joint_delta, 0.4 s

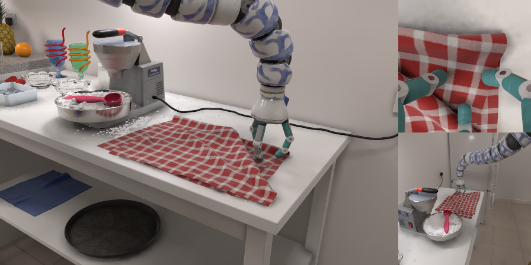R joints -6 14 24 7 34 -28 85, 685 -562 21, 1 0 -100, -50 -87 -1, 48, tips 0 -32 147, 28 16 146, -27 16 147. Torso joints 828. Camera -137 -893 406, 78 51 -36, 56 -83 3

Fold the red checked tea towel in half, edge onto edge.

R503502497496493503495499t500500500i500501500m500500500
